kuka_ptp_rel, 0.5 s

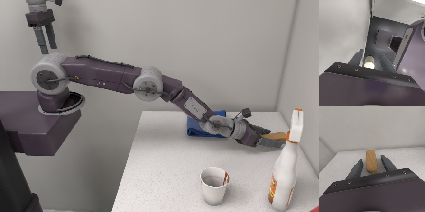R joints 85 93 43 -27 -23 -160, 170 -900 935, 26 -88 -41, -96 -28 0, 65. L joints -39 13 88 0 79 128, 330 -39 1243, 0 0 -100, -100 2 0, 59. Torso joints 780. Camera -630 -597 1529, 86 11 -49, 10 -99 -5

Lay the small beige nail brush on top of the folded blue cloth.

R: PTP_REL {A1 0.11, A2 0.04, A3 -0.33, A4 -0.88, A5 0.40, A6 0.85}
R: GRIP(54.5)
L: PTP_REL {A1 -0.04, A2 0.05, A3 -0.08, A4 -0.01, A5 0.04, A6 0.04}
